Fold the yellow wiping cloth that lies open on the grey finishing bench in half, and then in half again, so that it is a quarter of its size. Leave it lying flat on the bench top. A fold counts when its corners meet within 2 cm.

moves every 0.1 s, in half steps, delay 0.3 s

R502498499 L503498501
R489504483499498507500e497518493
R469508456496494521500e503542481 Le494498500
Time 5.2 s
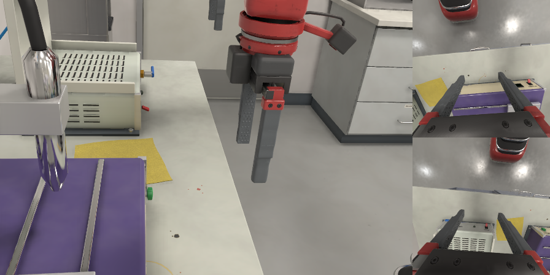C530 R512564493500600500513500401080e561496504 L522574365500600500513500401080e571503362

R459512443494494526500
R463510448495494526500e508544477 Le496498502
R473510461495496519500e507540480 Le498498501
R478510468496496517500e506540482 Le498498501
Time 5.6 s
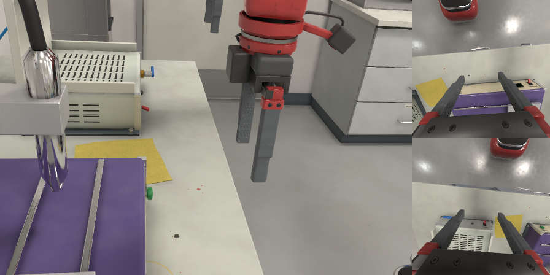C530 R509565489494600499515500401080e561499503 L521574365500600500513500401080e571503362

R476508469496496517500e503536481
R477508464496494517500e504550468
R476510462497496519500e500572448 L504498498
R471520451496496521500e506594420 L504498498
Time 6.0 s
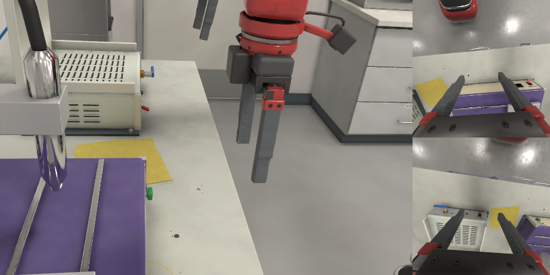C530 R503567482482598496518499402080e563506499 L522574365500600500513500401080e571503362

R467530440495496524500e507594406
R461542427495496526500e511588400
R458550418494494528500e514588397
R456560410495494530500e516594392
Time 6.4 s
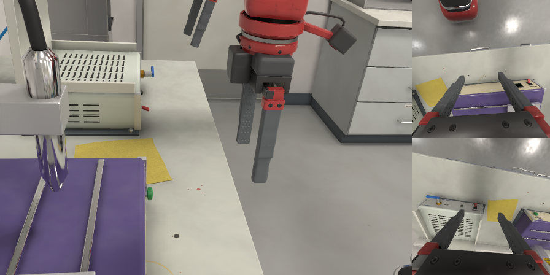C530 R498569475471595493521499402080e564517491 L522574365500600500513500401080e571503362

R459570411496494528500e517598400
R464580413497496525500e514594419
R469586420499496520500
R474592426499498518500
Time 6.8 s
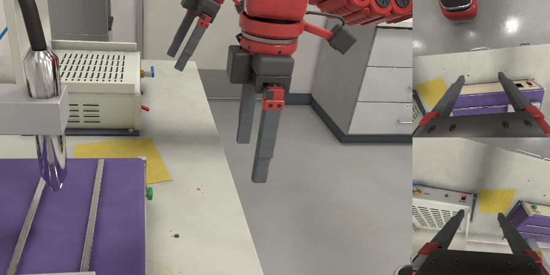C530 R490579460457589487525498403080e566532473 L522574364500600500513500401080e571503362

R477596434499498513500
R482598440
R486598451 L503498501
R491590463498500501500
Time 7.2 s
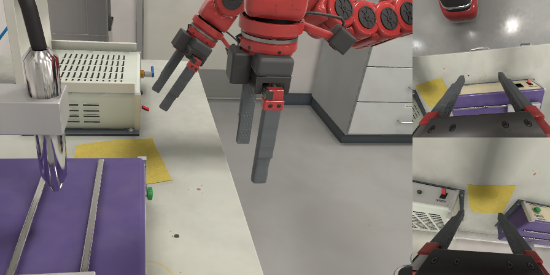C530 R484595446448584486527500404080e568547462 L522574364500600500513500401080e571503362

R495580472499500498500
R496556484
R500530494
hold
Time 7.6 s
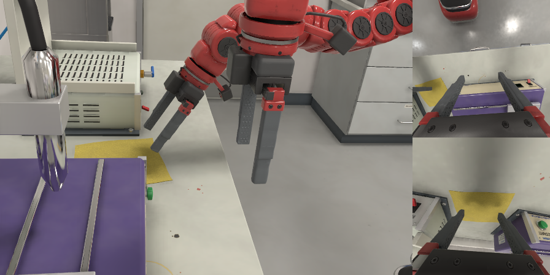C530 R481612437447584486527501404080e567554461 L522574364500600500513500401080e571503362

hold
hold
hold
hold
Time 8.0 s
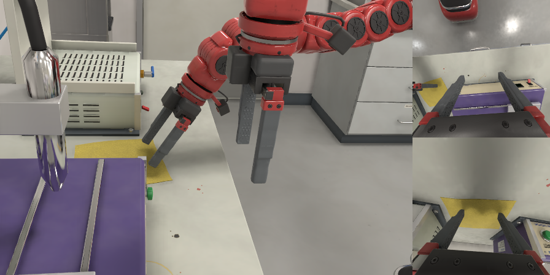C530 R481618436448584486527500404080e565556461 L522574364500600500513500401080e571503362

hold
R504496500
R504494500
hold
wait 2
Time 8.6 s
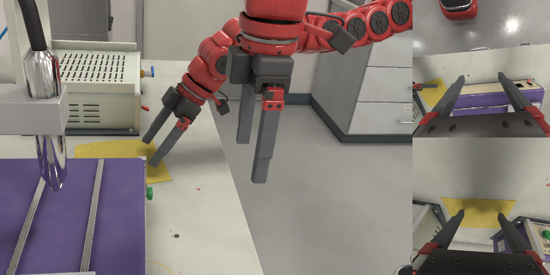C530 R481618436447584485527500404080e565556461 L522574364500600500513500401080e571503362

hold
R503502501
R503508501
R503510501
R503510501
R503510501
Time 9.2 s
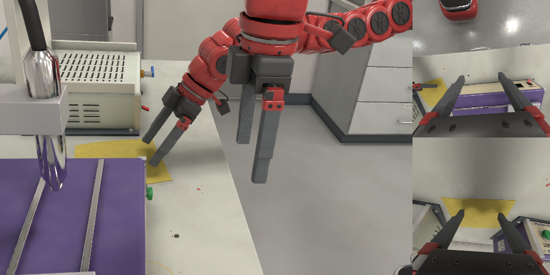C530 R481618436447584485527500404080e565556461 L522574364500600500513500401080e571503362

R503510501
R503512501
R503512501
R503512501
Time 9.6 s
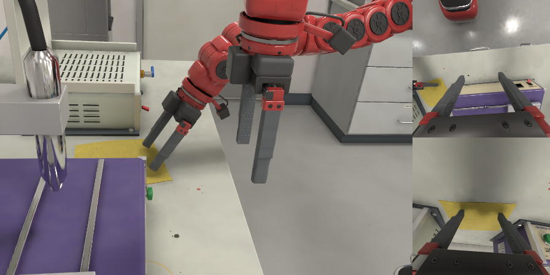C530 R481621436448584485527500404080e565557462 L522574364500600500513500401080e571503362

R503512501
R503498501
hold
hold
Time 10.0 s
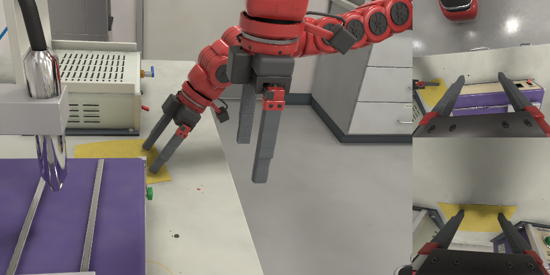C530 R481622436447583485527500404080e565558462 L522574364500600500513500401080e571503362

hold
hold
hold
R504500500
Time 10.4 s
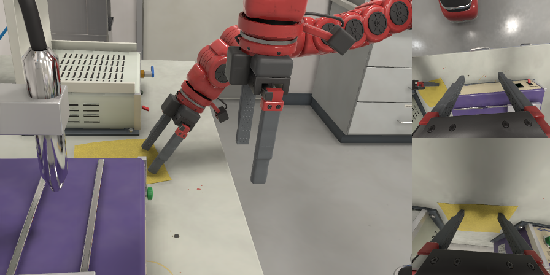C530 R481622436447584485527500404080e564557462 L521574364500600500513500401080e571503362

R509502501
R532502500500504500500e531520485
R561500501500510500500e566538460
R585500502500518500500
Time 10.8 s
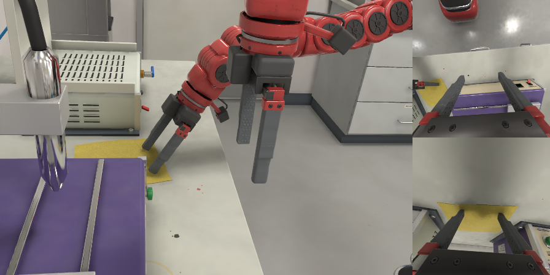C530 R481622436447584485527500404080e564557462 L522574364500600500513500401080e571503362

R597500503500522500500
R596500506502526499500
R587502505502526499500
R566502503504524498500
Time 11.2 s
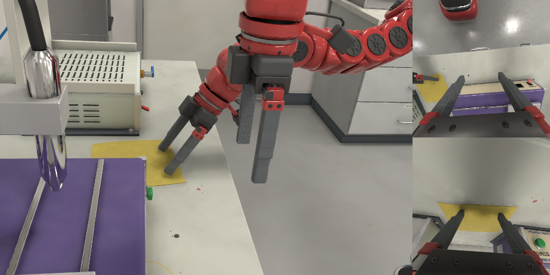C530 R491622436446583488521499402080e575563455 L522574364500600500513500401080e571503362

R546500501502520499500
R526482500502514499500
R513464501
R505462502
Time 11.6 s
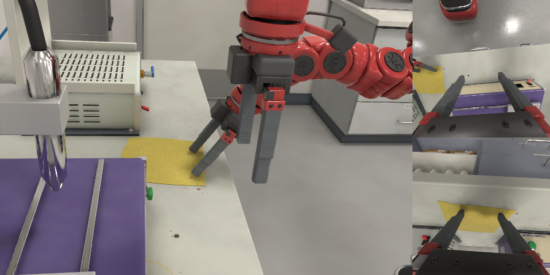C530 R506622436445584496507500400080e592568442 L522574364500600500513500401080e571503362

R503476501
hold
hold
hold
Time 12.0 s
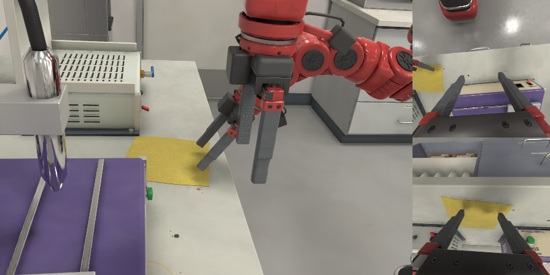C530 R508618436445584498502500400080e595566439 L522574364500600500513500401080e571503362

hold
hold
R502496504
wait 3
R502496510505482496460 L498510527502520504460
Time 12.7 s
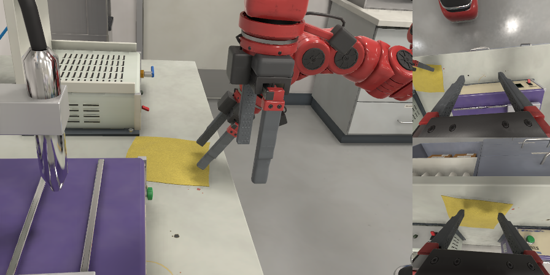C530 R508617436445584499502500400080e595566438 L522574364500600500513500401080e571503362

R505492517508464492460e477500527 L493526552503540507460
R506490526513448488460 L489542578506560510460
R508490529514440486463 L486548588507568512461
R507492532515434485500 L484552593508574514500
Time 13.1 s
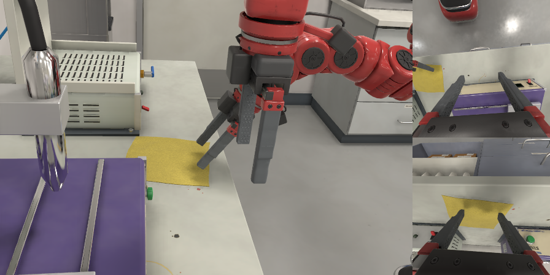C530 R508617436446584498505501400078e595565439 L521574365500600500510500401079e571504362

R507496534515432485500 L485556595509576516500
R509498533515432485500e444474558 L485560595509576516500
R510500535515432485500 L484564597509574516500
R510500535517432484500 L484568597508570514500
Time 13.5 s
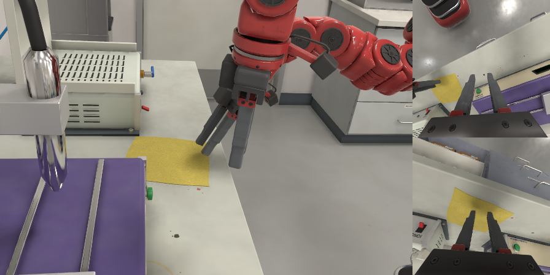C530 R509616441455588488538507408026e589564446 L519583379495600505471504404025e572510368

R510502535517432482500 L485574599508568514500
R510502535515432483500 L485578599507566512500
R511504532515432483500 L483578596508564514500
R510504528514436486500 L485576590507558512500
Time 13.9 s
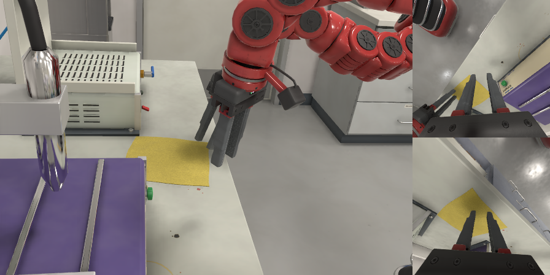C530 R510616447469593482573511433026e580560455 L516594396491599514432504427025e570518375

R510506524513442488500e448460563 L486574581507554512500
R510508520511450489500e454460556 L487564568505546511500
R507506517510460492500 L492554555504536509500
R506502510506476493500 L497532534500522506500
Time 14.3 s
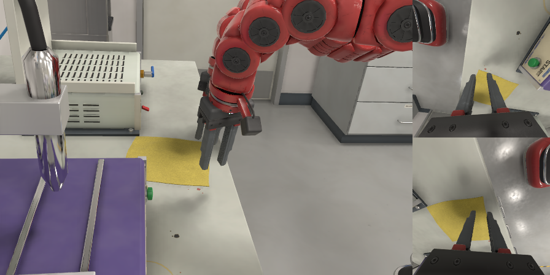C530 R511618452486597482595508469026e570555466 L513608413492597523409502459025e565529384

L502514514500510504500
R504498500
hold
hold
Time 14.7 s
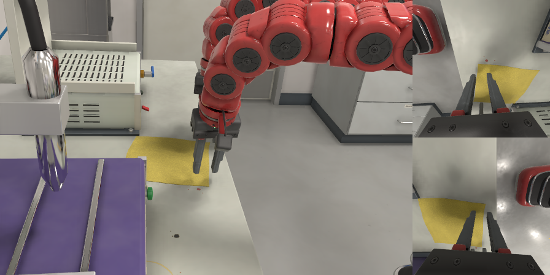C530 R512619455496599486600503495026e563549473 L510619423494596527402499482025e562538393

hold
L503498501
R502498499 L504500498
R500502500499498503500 L506504498
R498506501 L505508496
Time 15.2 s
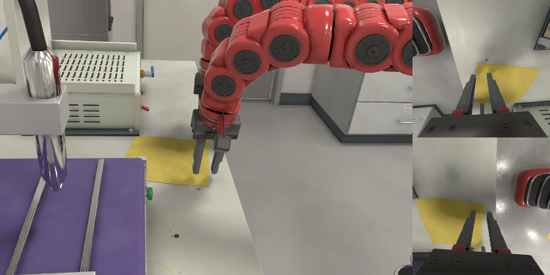C530 R512620455497599486600502496026e563549474 L511619424493596527401497483025e562538393

R498510501 L503510497
R500512500500498500500 L504510498
R502512499 L504512498
R502510499 L504512498
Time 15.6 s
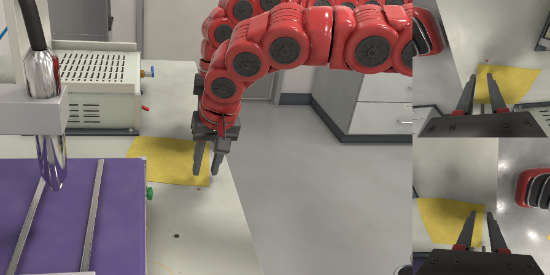C530 R511620455497599486600503497026e563549474 L511620423493596527402497483025e562539393

R504510498 L504512498
R504512498 L504510500
R503498501 L504496500
hold
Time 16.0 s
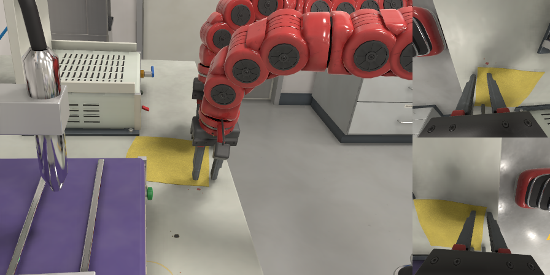C530 R511623455497599486600503497026e562550475 L511623423493596527402498483025e562540393

R502498499
hold
hold
hold
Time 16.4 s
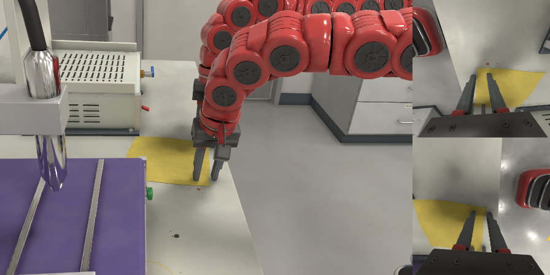C530 R511623455497599486600503497026e562550475 L511623423493596527402497483025e562541394

R504498500500500500474 L504498498500500500474
hold
hold
hold
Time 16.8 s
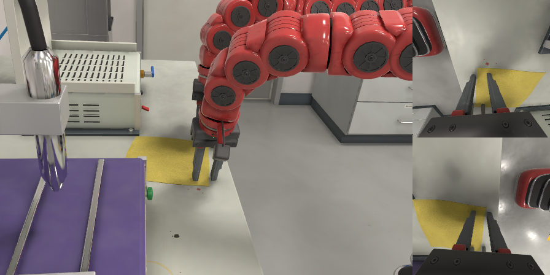C530 R511623455497599486600503497026e562550475 L511623423493596527402497483025e562541394

L504498500
R502498499
hold
R508490499 L509490501500498500500
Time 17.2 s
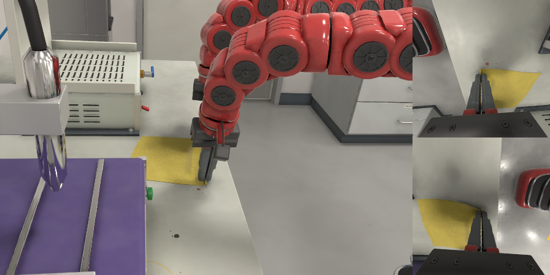C530 R511623455497599486600503497002e562550475 L511623423493596527402497483002e562541394

R515478500500498500500e506492500 L520478502
R529474501500494500500e522490500 L536472504500494500500
R542476502500490500500e532498489 L552474505502492499500
R551484503500488500500e543514467 L563480506502488499500
R554488506500488500500e544522449 L568484509502488499500
R550496505501490497500e537520452 L572496522503498497500e530458499
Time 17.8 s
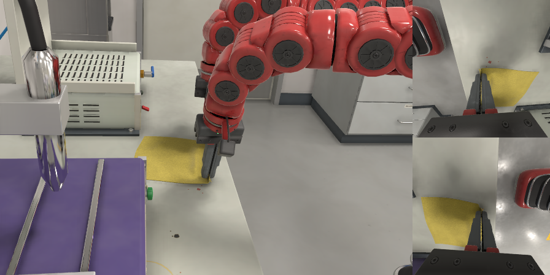C530 R513620455497599486600503498002e564549474 L513621424492596526402497481002e564538392

R538498504501492497500e522516465 L567506531503506492500e501442523
R523498503 L538502513502500495500e478422541
R515498505502496499500 L505488485498490501500e477420544
R516498502502496499500 L491482478495486504500e487438538
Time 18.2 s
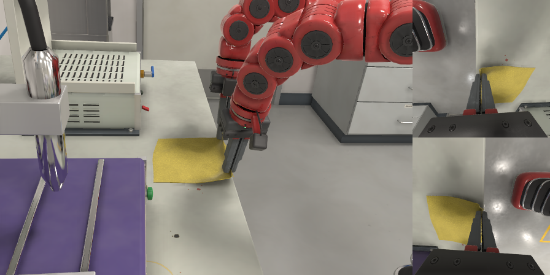C530 R521618456497599484600504505002e573552467 L524618426491596527403497476002e572532389

R515496500502496499500 L501486487e497460534
R515496500e502508490 L510492498496496502500e501478528
R509496501500498500500 L511496500
hold
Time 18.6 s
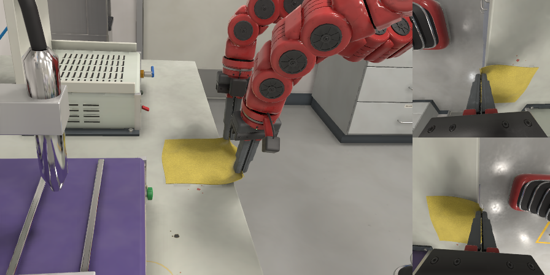C530 R524618457498599485600503508002e575553463 L528619426491596527404499473002e570520394

hold
hold
R503498501
hold
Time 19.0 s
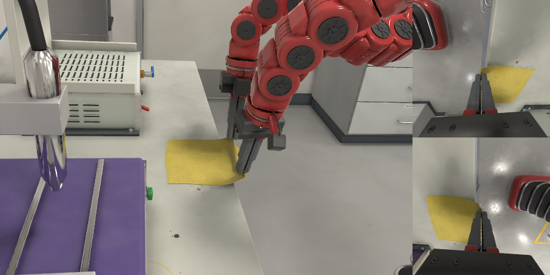C530 R526618457498599485600503509002e576554461 L529618425490596526404498472002e571517398

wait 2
R493482499502502499500 L503490501501510502500
R482466499503504501500 L500482500501522502500
R467452498502504506500 L493472499501532502500
R456452499498502512500 L483466496501534502500
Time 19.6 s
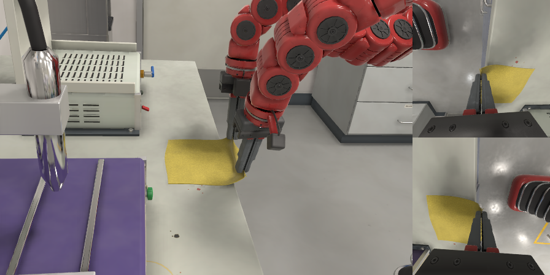C530 R526618457498599485600503509002e576554461 L529618425490596526404498472002e571517398

R442458496497502519500 L464458496499524509500
R430468498497500523500 L442452496499512518500
R425488496498500527500 L426460498499504524500
R425504496498500527500 L416476496498502527500e483516490
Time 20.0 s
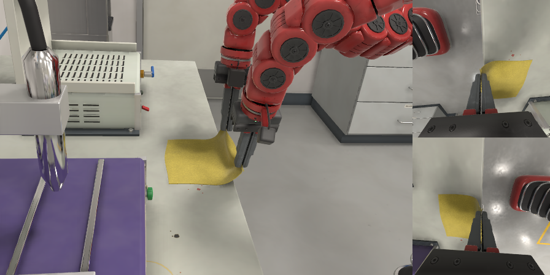C530 R521611456496599486600505507002e573550463 L528614426493596527401497487002e569516395

R429520497498500527500 L412500495499500529500e483542485
R436528496497500525500 L414520496499500529500e487566484
R449536497498500520500 L422534495499498529500e487568495
R460538497498500516500 L440544497498498522500
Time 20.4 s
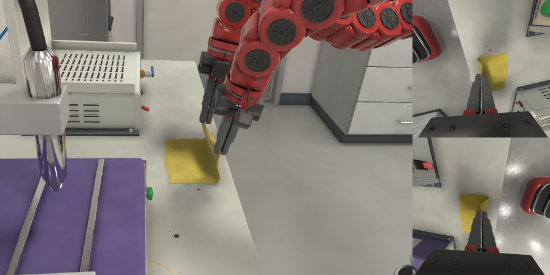C530 R508609456482597485598519507002e569549467 L515608425484595527401485493002e566514394

R473538498498500512500 L458546498499498518500
R484534498498500510500 L474542500499500513500
R493524499 L488528498
hold
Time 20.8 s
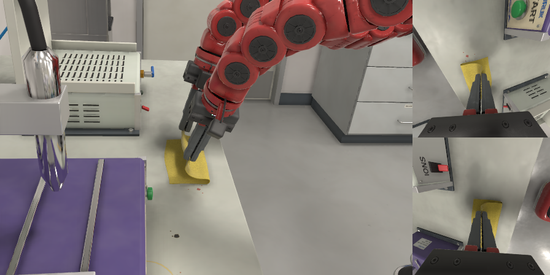C530 R497615456471595485595530507002e567553471 L501613424470592526405471493002e564525392

L502500499
hold
hold
hold
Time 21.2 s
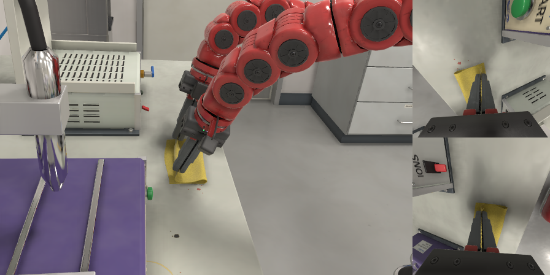C530 R495620455468593484594534507002e567556472 L497619424465590526406466493002e563531393

hold
R503498497 L504496500
L504494500
R503498497 L504494500
hold
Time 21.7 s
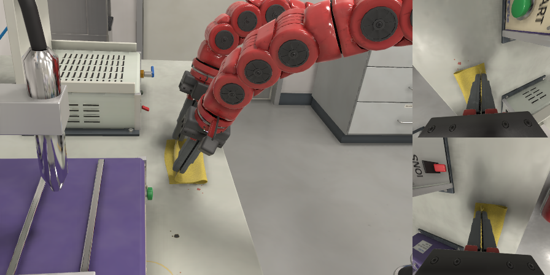C530 R495620455467593484594534506002e567556472 L497619424465590526406465493002e563531393

hold
hold
R502496499500500500512 L502496499500500500512
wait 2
L503498501
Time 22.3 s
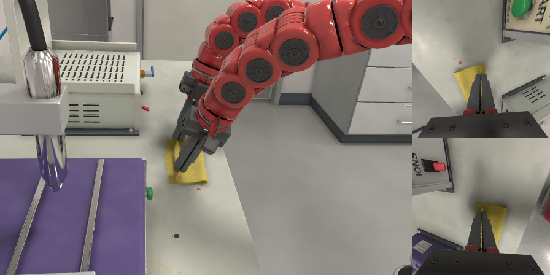C530 R495620455467593484594534506002e567556472 L498619424465590526406465493002e563531393

R510480502501500502500 L508484499
R518450508 L517458493
R524440510 L521448487
R516458508 Le516490481
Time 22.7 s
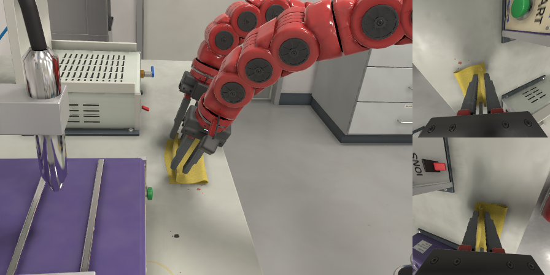C530 R495620455468593484594534506014e567556472 L498619424465590526406466493014e563531393

Re496490502 Le512520482
R501496502e496494506 Le509538485
Re493498505 Le511542489
L503498501e511544491
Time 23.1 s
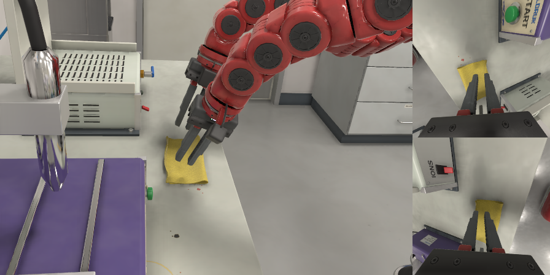C530 R498612456466593484594535506014e570554468 L500612422465590525407465493014e566525391

Le514544497
Le516548502
L502496499e514552507
Le514552514
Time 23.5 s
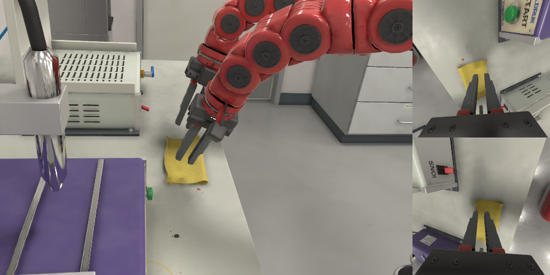C530 R498612457467593484594534507014e570553468 L500612422465590525406466493014e568531389

Le512548519
Le511548526
Le510546530
Le507542532
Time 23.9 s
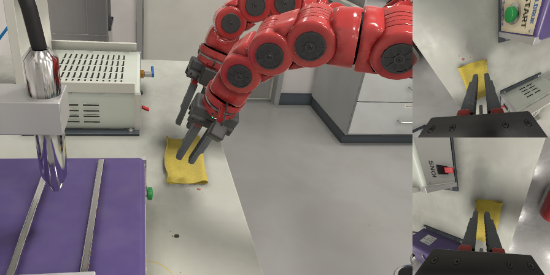C530 R498612456467593484594534507014e570553468 L500612423465590526406466493014e571539390

L502500499e506536530
Le501532528
L502500499e498528522
Le498526520
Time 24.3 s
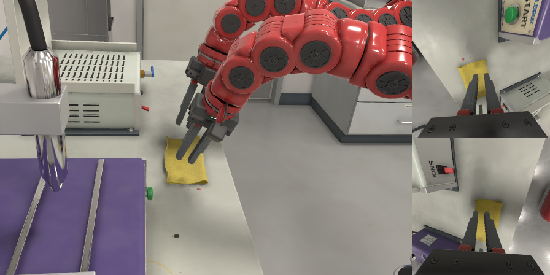C530 R498612456467593484594534507014e570553468 L500612422465590526406466493014e573547394

hold
Le496518512
hold
Le493512505
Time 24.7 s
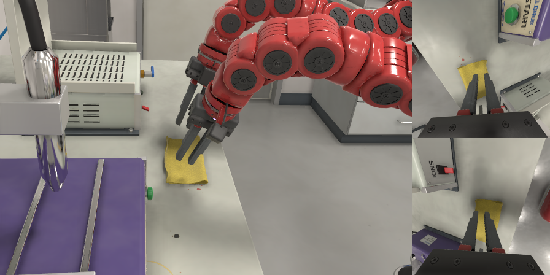C530 R498612456467593484594534506014e570553468 L500612422465590526406466493014e574553399

hold
Le494512502
hold
hold
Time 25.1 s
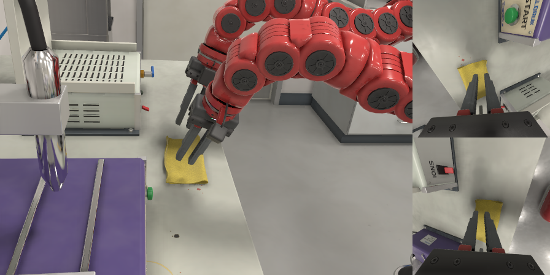C530 R498612457467593484594534506014e570553468 L500612422465590526406465493014e574556401

Le493508494
Re496498506
Le494508490
R503496501 Le493504488
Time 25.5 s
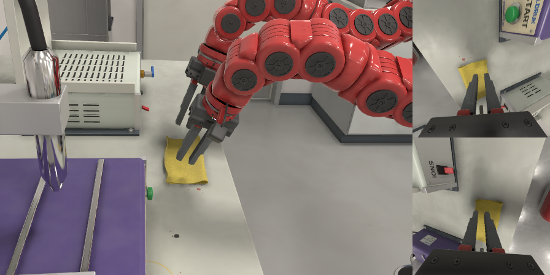C530 R498612457467593484594534506014e570554468 L500612422465590526406466493014e574558401

Le494512485
L502496499e493514483
Le492512482
Le492512482
